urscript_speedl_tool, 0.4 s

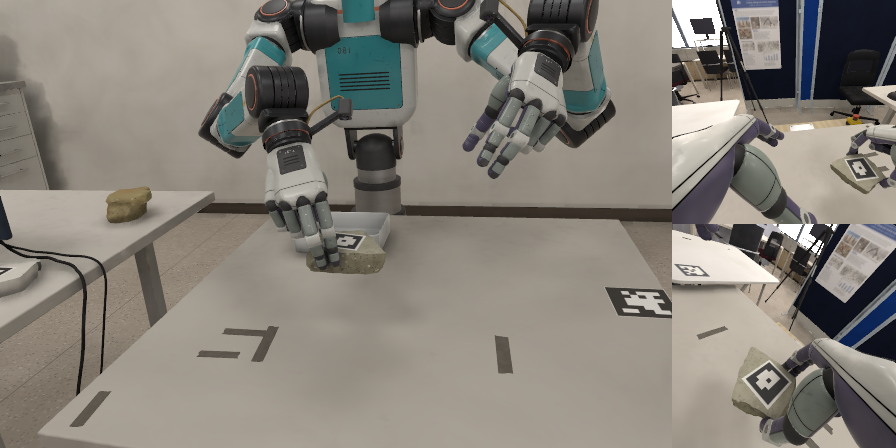R -32 262 634, 18 98 2, 5 1 -100, 61, tips 15 9 123, 23 86 123, 6 84 123, -8 28 65, -17 31 57. L 164 152 631, -57 82 3, 5 0 100, 93, tips 15 10 122, 24 -104 119, 6 -105 123, -8 -31 78, -19 -32 71. Camera 1066, -3 34 94, 100 7 0

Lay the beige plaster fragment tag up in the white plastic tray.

speedl(in_tool([0.001, -0.001, -0.001, 0.00, 0.00, 0.00]), a=5) # right
rq_move(128) # right
set_thumb([0.000, 0.000, 0.000]) # right
set_index([0.000, 0.000, 0.000]) # right
set_middle([0.000, 0.000, 0.000]) # right
set_ring([0.000, 0.000, 0.000]) # right
set_little([0.000, 0.000, 0.000]) # right
speedl(in_tool([0.051, 0.000, -0.073, 0.00, 0.00, 0.00]), a=5) # left
rq_move(1) # left
set_thumb([0.000, 0.000, 0.000]) # left
set_index([0.000, 0.000, 0.000]) # left
set_middle([0.000, 0.000, 0.000]) # left
set_ring([0.000, 0.000, 0.000]) # left
set_little([0.000, 0.000, 0.000]) # left
